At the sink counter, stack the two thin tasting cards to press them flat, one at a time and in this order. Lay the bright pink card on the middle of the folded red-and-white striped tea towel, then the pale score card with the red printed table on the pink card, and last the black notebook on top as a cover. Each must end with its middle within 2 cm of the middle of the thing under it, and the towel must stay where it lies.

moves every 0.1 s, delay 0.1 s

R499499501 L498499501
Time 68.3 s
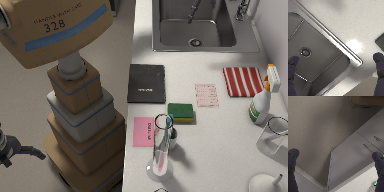C550 R413676331499600500573501568126t500426646i500574647e402591388 L557672502500600500427500432126t500575646i500426647e523586544

L499498501
L500498503499498499500
L502498507499495499500
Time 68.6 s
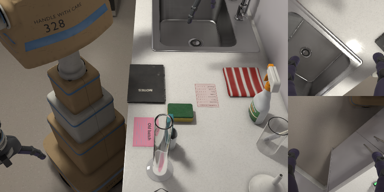C550 R414676331499600500573501568126t500426646i500574647e402591388 L557672502500600500427500432126t500575646i500426647e523586544

R498499501 L504498513498491499500e498501509
L506497517497487498500e496500514
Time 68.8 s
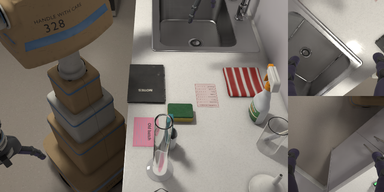C550 R414676331499600500573501568126t500426646i500574647e402591388 L558671503501600499429500430126t500575646i500426647e523586546

L506498521496484498500e495502520
L506500525495481498500e495505524
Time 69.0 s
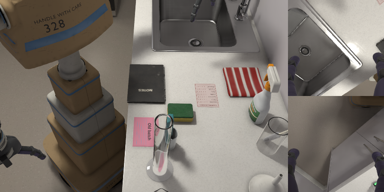C550 R413676331499600500573501568126t500426646i500574647e402591388 L559671506502600497435499424126t500575646i500426647e522586549

L505503527494478499500e494508527
L503506526492475500500e493511530
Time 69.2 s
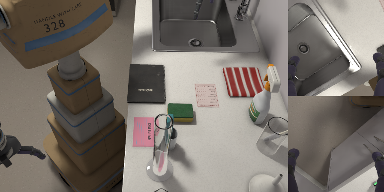C550 R413676331499600500573501568126t500426646i500574647e402591388 L561671511504600494446497416126t500575646i500426647e521587555

L501510525491474502500e494515531
L498515522490473503500e494520532
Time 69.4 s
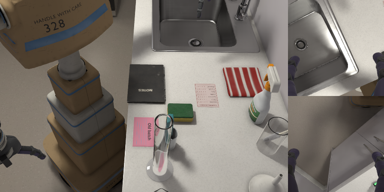C550 R413676332499600500573501568126t500426646i500574647e402591388 L562673516505599489462492408126t500575646i500426647e519589562

L494520516489472505500e495525531
L490525508488472507500e497530529
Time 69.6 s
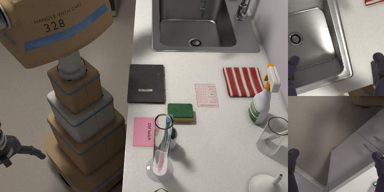C550 R413676332499600500573501568126t500426646i500574647e402591387 L562676521506598483480484403126t500575646i500426647e517593569

L486528499488473509500e499533525
L483531488487474511500e502539521
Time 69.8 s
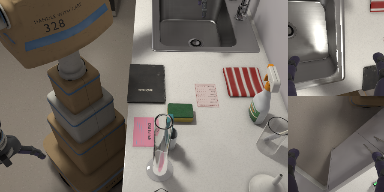C550 R413676332499600500573501568126t500426646i500574647e402591387 L561681523505597475501475403126t500575646i500426647e516599576

L479530478487476513500e505542515
L476529467487478515500e509543509
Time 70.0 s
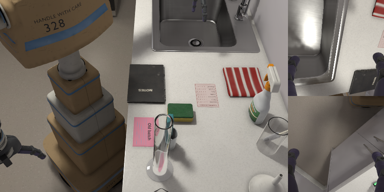C550 R413676332499600500573501568126t500426646i500574647e402591387 L558688520503594467521467408126t500575646i500426647e516607581

L473525457487481516500e512545503
L470520450488484516500e515543494
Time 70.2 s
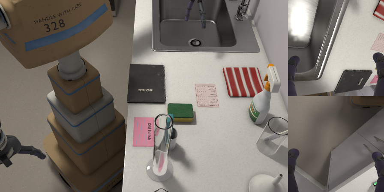C550 R414676332499600500573501568126t500426646i500574647e402591387 L553694514499591459539462416126t500575646i500426647e517615583

L467514445490487516500e518537487
L464508443492490515500e521530481
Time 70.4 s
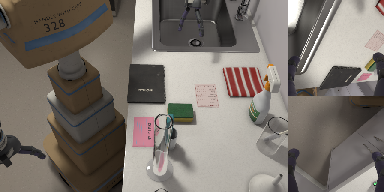C550 R414676332499600500573501568126t500426646i500574647e402591387 L547699504494587450553460425126t500575646i500426647e520624582

L463503444494492514500e521526476
L463498447495493513500e522521473
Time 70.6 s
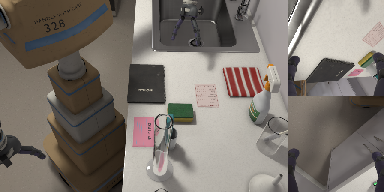C550 R414676332499600500573501568126t500426646i500574647e402591387 L540701492489583445563463431126t500575646i500426647e524631579

Re501501498 L464495453497494512500e521510469
L466492460499496509500e520501469
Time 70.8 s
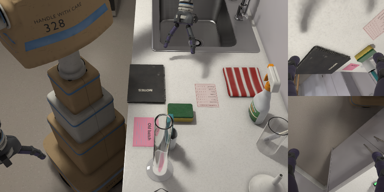C550 R414676331499600500573501568126t500426646i500574647e402591387 L533701480484580442569467436126t500575646i500426647e528635573

Re499503498 L468491465501496507500e519494467
L471491471503496505500e516490468
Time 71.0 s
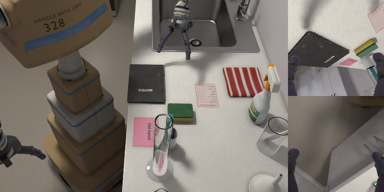C550 R414676332499600500573501568126t500426646i500574647e403591387 L526700472480578440574472438126t500575646i500426647e532636567

Re499502499 L476492478503496504500e513486470
L480492484504496503500e510483473
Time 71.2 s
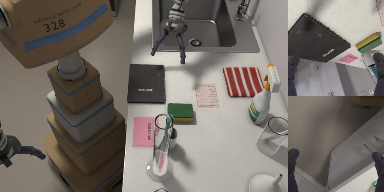C550 R413676331499600500573501568126t500426646i500574647e402591388 L520698465479578441576476440126t500575646i500426647e535634561

L486494490504496501500e507481476
L489494493504496500500e505480478
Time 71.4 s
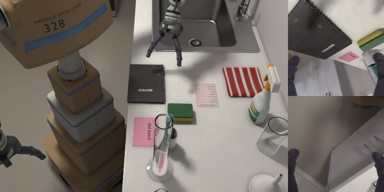C550 R413676331499600500573501568126t500426646i500574647e402591388 L516697462479579443579479442126t500575646i500426647e537630556

L492495496503495499500e503481483
L495496498503495499500e502484486
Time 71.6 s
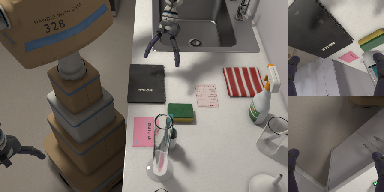C550 R413676331499600500573501568126t500426646i500574647e402591388 L514696460480581445580481444126t500575646i500426647e538626552

L497496499503496499500e501485487
L498497500503497499500e501487489
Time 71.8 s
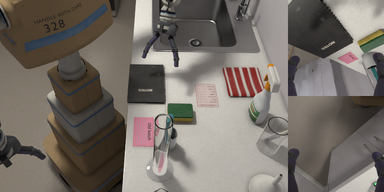C550 R413676331499600500573501568126t500426646i500574647e402591388 L513696460483582446582481446126t500575646i500426647e539623549

hold
L499498501501499499500
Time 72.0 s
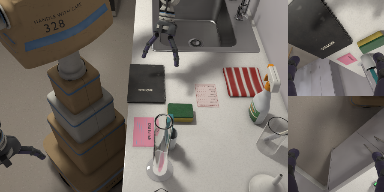C550 R413676331499600500573501568126t500426646i500574647e402591388 L513696460485583447584482448126t500575646i500426647e539620547

hold
hold
